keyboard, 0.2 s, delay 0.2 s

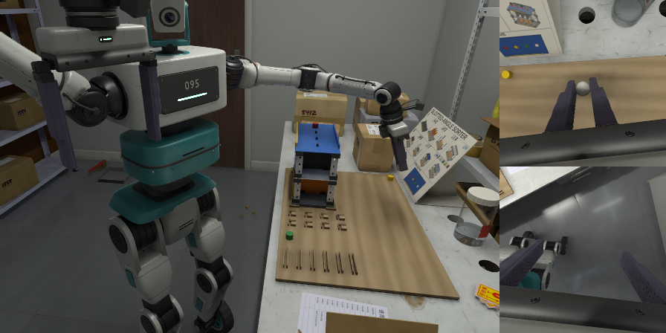R -202 196 478, 0 100 0, -64 0 -76, 128. L 520 496 1044, 35 94 -2, -5 0 -100, 23. Base. Camera 684, 0 44 90, 100 -1 0

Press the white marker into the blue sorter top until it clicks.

L> a48 r24 w9 q4 x22
